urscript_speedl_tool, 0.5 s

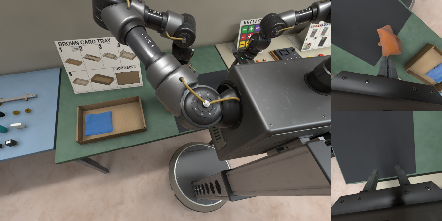R 437 684 650, -19 98 -3, -30 -3 95, 46. L 81 612 494, 1 100 4, -82 3 -58, 2. Base. Camera 1606, 4 88 48, 100 -4 0

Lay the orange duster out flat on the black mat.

speedl(in_tool([0.078, 0.009, -0.022, -0.12, 0.64, 0.17]), a=5) # right
rq_move(148) # right
speedl(in_tool([-0.002, -0.063, -0.052, -0.03, 0.00, 0.57]), a=5) # left
rq_move(255) # left
set_base([0.000, 0.000, 0.000])
